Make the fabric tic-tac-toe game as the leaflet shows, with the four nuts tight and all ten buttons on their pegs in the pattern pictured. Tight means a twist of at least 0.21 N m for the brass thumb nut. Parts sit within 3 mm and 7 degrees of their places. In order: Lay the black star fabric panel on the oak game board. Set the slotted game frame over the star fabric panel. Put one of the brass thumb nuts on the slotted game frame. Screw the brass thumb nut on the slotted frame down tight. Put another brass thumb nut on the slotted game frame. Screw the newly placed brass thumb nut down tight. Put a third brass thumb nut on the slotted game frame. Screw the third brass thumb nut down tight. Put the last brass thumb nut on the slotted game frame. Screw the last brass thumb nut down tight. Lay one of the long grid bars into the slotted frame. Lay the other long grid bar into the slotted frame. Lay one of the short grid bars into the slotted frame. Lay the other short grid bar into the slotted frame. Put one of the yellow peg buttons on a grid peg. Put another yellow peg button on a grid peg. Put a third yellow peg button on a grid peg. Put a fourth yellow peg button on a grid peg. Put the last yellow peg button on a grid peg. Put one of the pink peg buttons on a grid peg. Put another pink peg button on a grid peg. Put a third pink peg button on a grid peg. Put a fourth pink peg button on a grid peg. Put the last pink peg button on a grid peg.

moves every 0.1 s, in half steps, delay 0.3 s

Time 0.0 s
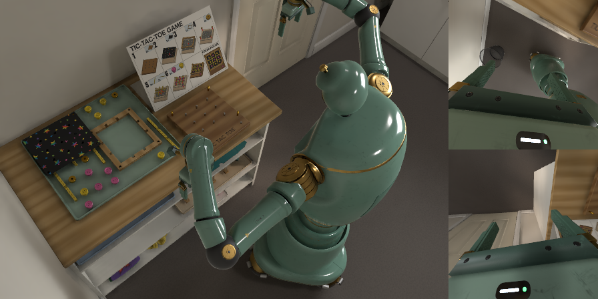C558 R579782578500600500436500423110e646748559 L490792399500600500564500577110e510764335

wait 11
R500504500 L500504500
R500514500e498520504 L500514500e500510500
R500530500e497538508 L500528500e500518498
R498544502e497552512 L498540502e502522496
R498550502498500500500e496558514 L498550500498500500500e511510491
R500558500e498564514 L502558498e518494488
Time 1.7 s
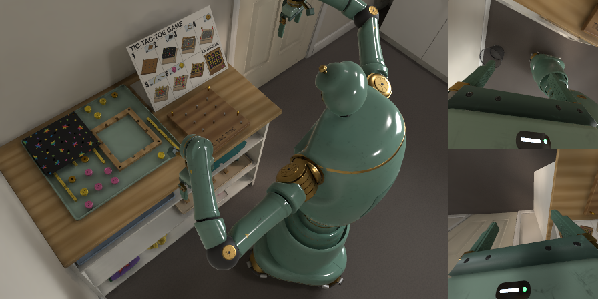C558 R579784578500600500436500423110e646749559 L490794399500600500564500577110e510764335

R502546500e499552512 L502546500500500498500e517488492
R502540500e499544510 L500536500e519488494
R500538498e499546510 L500538500e518490498
R500540498500500498500e497546512 L500538500e520490500
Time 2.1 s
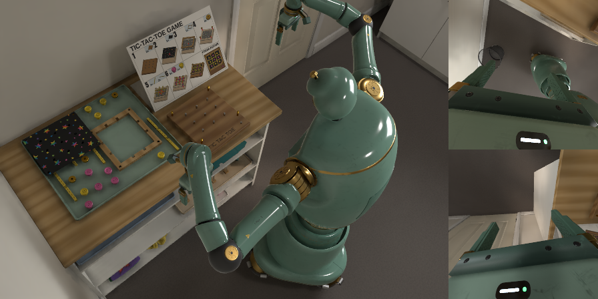C558 R579796579500600499436500423110e645761562 L490805399501600499564501577110e512767333

R500538500e497546512 L500538500e522490503
R502542500e499552512 L500542500e523490507
R502544500e501554512 L500542500e525490509
R502542498e501554512 L502542498e527492511
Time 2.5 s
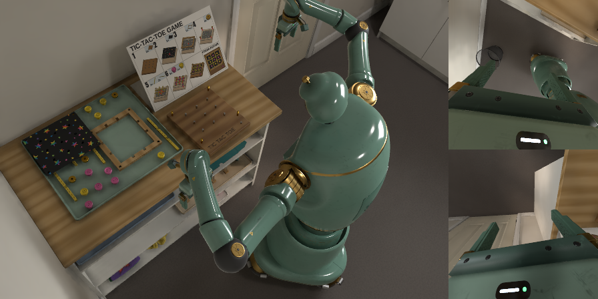C558 R579804579501600499436500423110e645771564 L490813399501600499564500577110e516765333

R502540498e499552512 L502540498e529492513
R500538498e499552512 L502540498e530490518
R502534498500500502500e499548512 L502534498500500502500e536488520
R502522498e499542510 L502524498502500502500e540488523
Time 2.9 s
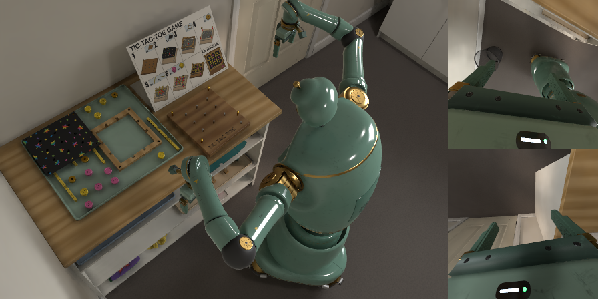C558 R579814579501600500436500423110e645782567 L490823399501600499564500577110e521763335

R504508496e499524506 L504510498e534480520
Le519480512
R502498498502500500500
hold
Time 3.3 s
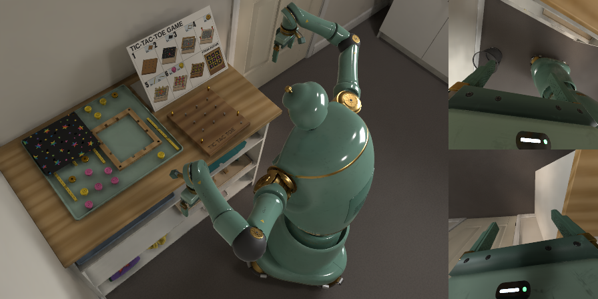C558 R579820579500600500436500423110e645793569 L490829399500600500564500577110e528760339

hold
L500500498
L500500498
L498500500504498500500
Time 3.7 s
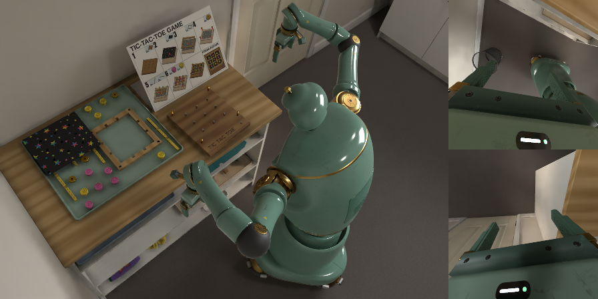C558 R579820578500600500436500423110e645793569 L490829399500600500564500577110e530758341

L492502501508494497500e494524485
L488504503513492495500e487540476
L483508504517490494500e483554472
L479510508521488492500e479566469
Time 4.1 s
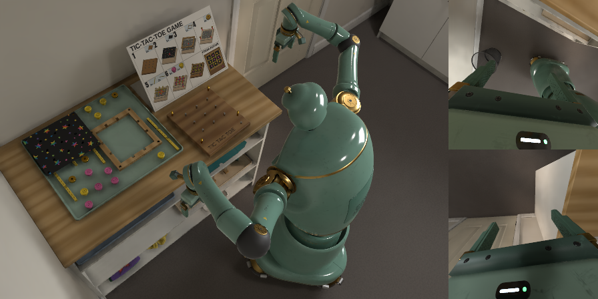C558 R579820578500600500436500423110e645794569 L490829399500600502563498578110e531758341

L476512515523490489500e471578472
L473516523526492487500e460588479
L470520533524494485500e449594490
L469520545522498484500e437594505
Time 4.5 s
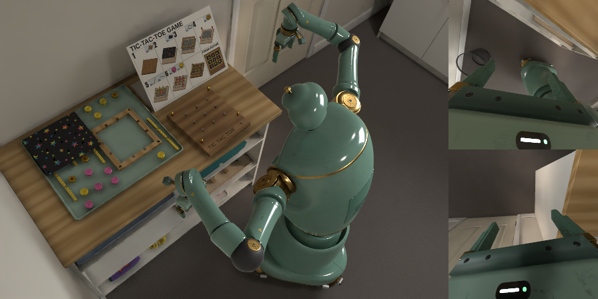C558 R579820578500600500436500423110e645794569 L486831401505599516556484581110e527769335

L469518557520502484500e429588520
L472514569516506486500e423576537
L473510575510510487500e417562553
L474504582505514491500e418544567
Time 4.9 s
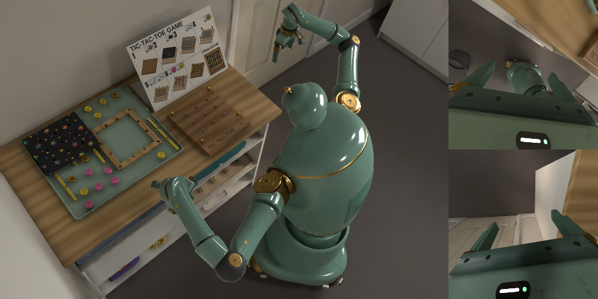C558 R579820578500600500436500423110e645794569 L479835408515593533551464578110e517788333

Re500498502 L476492586500516496500e420522577
L480482582494518501500e426500584
L481476578489516507500e436480585
L480472570487514511500e448468583
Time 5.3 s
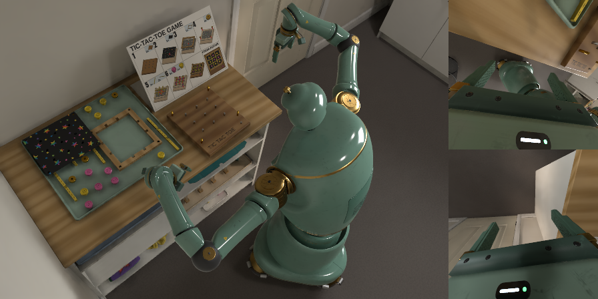C558 R579820578500600500436500423110e645794570 L473837425527589537553454571110e500802343

L481466560484512514500e461458576
L484462548484508516500e472450569
L485462539486506516500e483450556
L484466530486504514500e491456545
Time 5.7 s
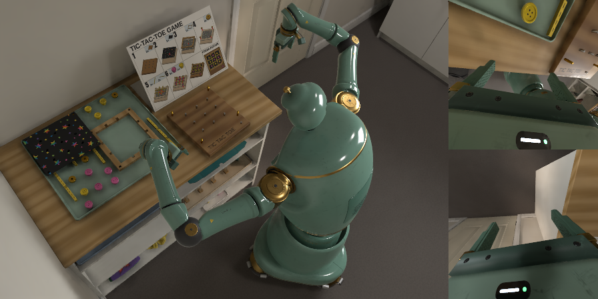C558 R579820578500600500436500423110e645794570 L469832441526593526563463568110e486799361

L488470521488502513500e494462538
L490478515493500511500e497472526
L495486509495500507500
hold
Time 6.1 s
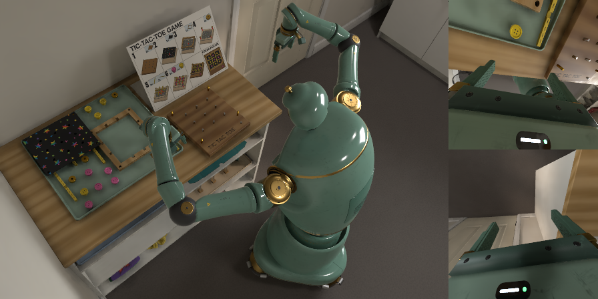C558 R579820578500600500436500423110e645793569 L465824449517597514569478569110e481789374

L502496498
hold
hold
hold
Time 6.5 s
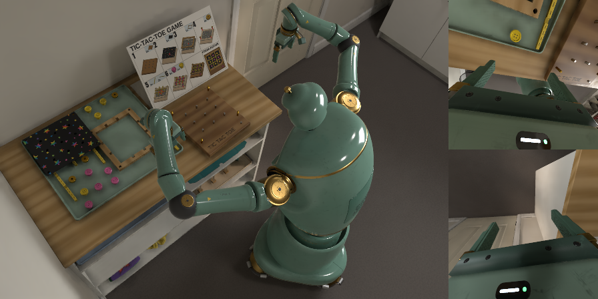C558 R579820578500600500436500423110e645794570 L464822450513599511570483569110e481785378

hold
hold
L502498498
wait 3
R498498496500496500500 L500498500
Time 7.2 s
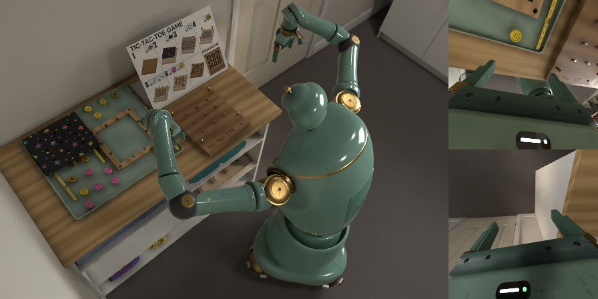C558 R579820578500600500436500423110e645794570 L464822450513599511570483569110e481785378

R495498493500492500500 L500500502
R487498490500488502500 L498500504
R479500488500484502496 L497498508500502500496
R474500483500478502500 L495498509
R468498480500472502495 L495500511502500500497
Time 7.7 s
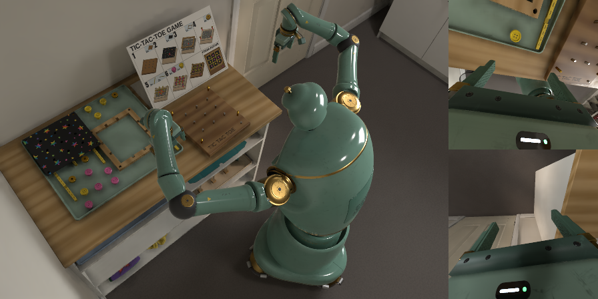C558 R578820578500600500439500421110e645794570 L464822450513599511570483569110e481785378

R464498478500468504500 L494500513
R462500477500466504500 L494500513
R461502475500466504500 L494498513500502500500
R461500475502466504495 L494498513500502498495
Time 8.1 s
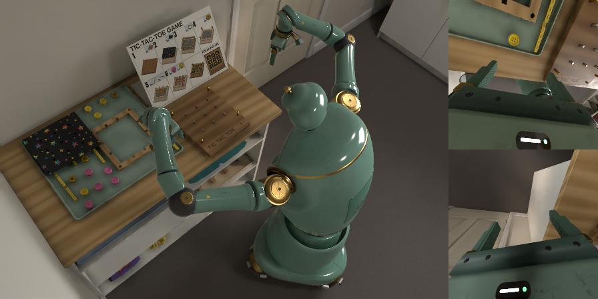C558 R572820574498600500454499411103e640793570 L463822453513598512570482569103e480785380

R461500473502464504500 L494498513
R463500472500466504497 L494500513502500500500
R461502471500466504500 L494498513
R461502471500466504500 L493498511502502500495
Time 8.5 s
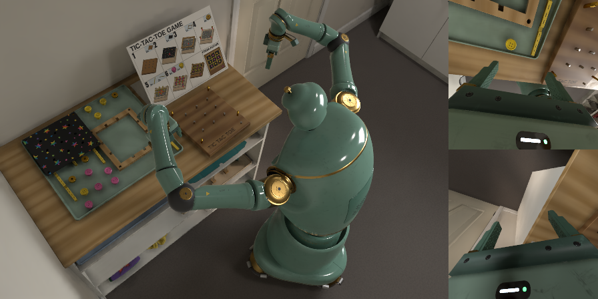C558 R564820569496600500478499402098e634793571 L461822456514598512571482568098e480784383

R459500475500464504500 L493500511
R460498477500466504495 L492500513500500500497
R460498477502466504500 L492498515500500500500
R463500475502466504497 L494498513
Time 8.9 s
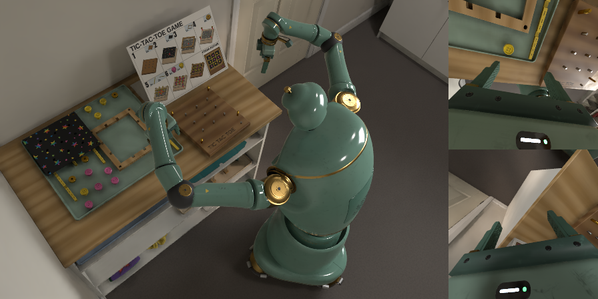C558 R555821563494600498503498400095e627793571 L460822459514598513571481567093e479784386

R463500473500464504500 L494498513502500500500
R463500473500466504500 L492498513502502500495
R461500475502466504500 L492498515
R461500473500466504495 L492498513
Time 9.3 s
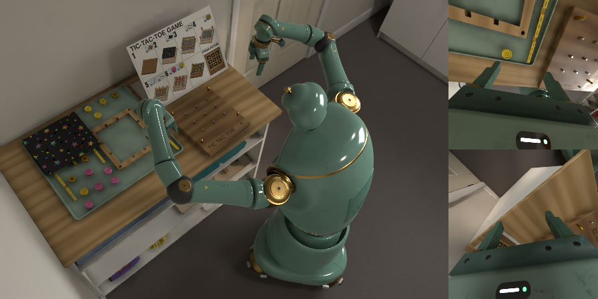C558 R547821558492600496529499404087e619792570 L458822462515598513572481567090e479784390

R461498473500466504500 L494498513
R461500475502466504500 L494498513502500500495
R461500475502464504500 L494500515
R459500475500464504496 L494500515
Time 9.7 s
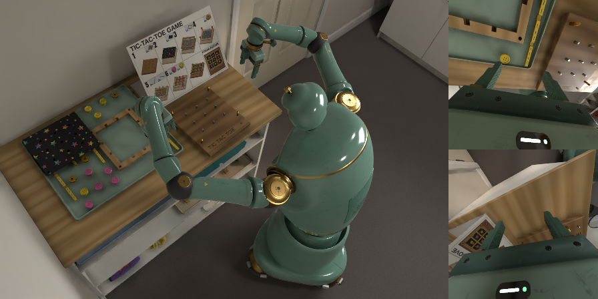C558 R538821553491599494552499415082e611792568 L456822465515598513572480566085e478784393

R459496475502466504500 L494500515500502498500
R459494475503468506500 L492498513502502498496
R459496473503466506500 L495498511
R459498475503466506495 L495500511
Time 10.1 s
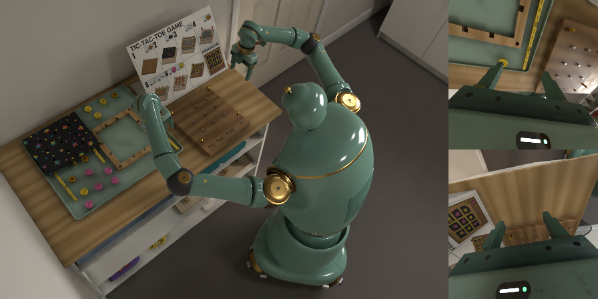C558 R530821548491599492572501431078e603790565 L455822468515598514572479566080e478784397

R459500475503466506500 L495500511
R458502477503466508500 L494500513500500500496
R461502475503466508500 L494498513
R463500473503466506496 L494498513
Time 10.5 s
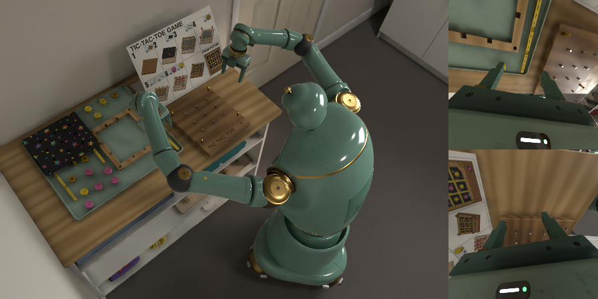C558 R521821542489599492587506451073e595789561 L453822471516598514573478565076e478784400

R463500473505466507500 L494498513
R463500475505466507500 L494498513502500500496
R463498475503466506500 L494498515
R461498475503466508496 L492498515
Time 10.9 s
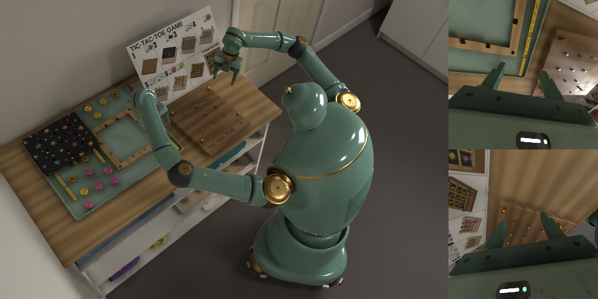C558 R512821537487599490596511475069e588788557 L452822474516598514573478565072e478784404

R459498473503466508500 L494498513500502500500
R459500473503466506500 L496498514500502500495
R459500473503466506500 L494498513
R461500475503468506496 L494500513502500500500
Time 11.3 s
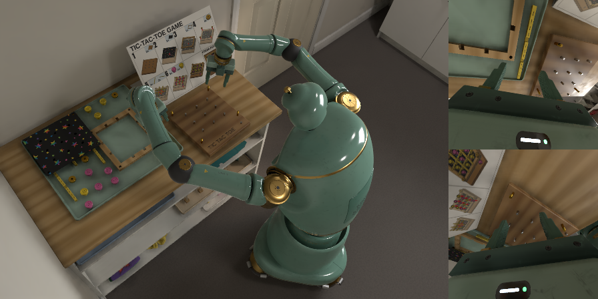C558 R504821532484598489599516500065e582787552 L450822477517597515573478565068e478784408

R462500477503468506500 L496498514
R465500476503466508500 L496498514500500500496
R465498474503466508500 L494496513500500500500
R465498474503466506496 L494498515
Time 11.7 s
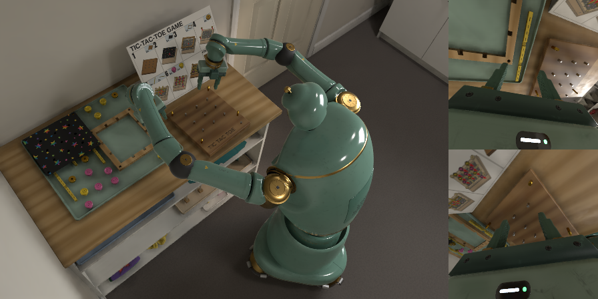C558 R495822526483598487595519525061e574786545 L449822480517597515573477564063e479784413

R465498474505468507500 L495496511
R469498476503472506500 L495496509502502500500
R474498481504478504500 L497496510
R480498486502482504500 L497498508500500498503
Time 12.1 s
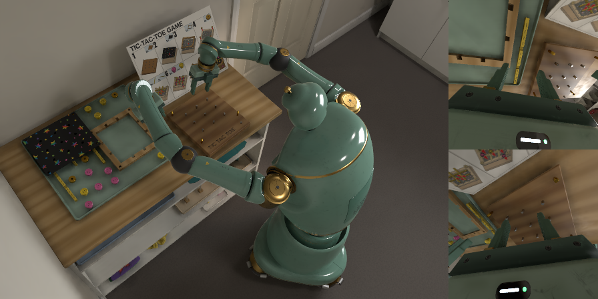C558 R487822521483597485585523548057e568786537 L447822483518597515573477564059e480784418

R485498488502486504500 L497498506
R491498493502492502500 L500500504500500500494
Le498508502
L500498498
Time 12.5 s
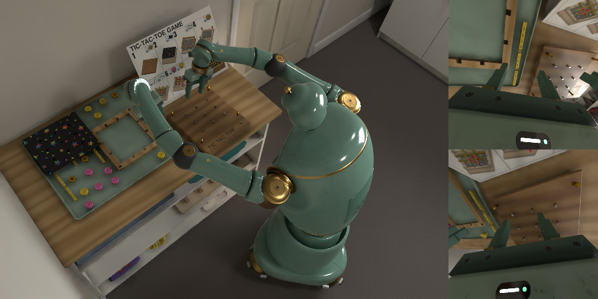C558 R482822517482597484575524562057e563785528 L446821485519597516573475564062e481785421

hold
hold
hold
hold
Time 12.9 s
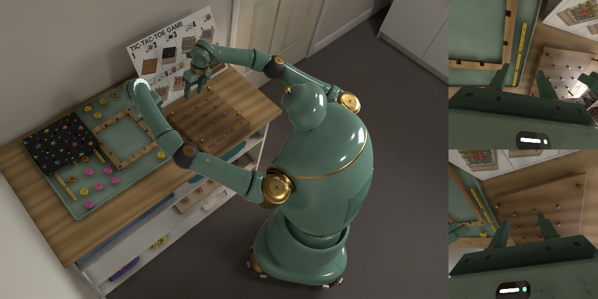C558 R481822517482597484573524563057e562785525 L446822485519597516573476564056e481786423

hold
B500501500
B501504500
B503508500
B505512501
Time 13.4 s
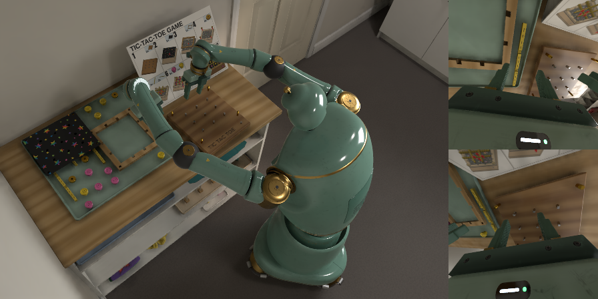C558 R481822517482597484573524563057e562785525 L446822485518597516573476564056e481786423

B507517501
B508521501
B509524501
B510527501
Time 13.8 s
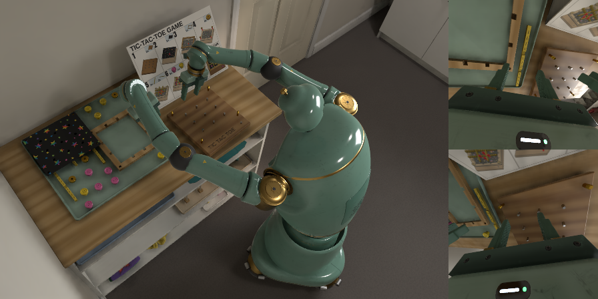C558 R477822514482597484573524564057e559785524 L442821483518597516573476564056e478786421

B512531501
B513533501
B513535502
B513536502
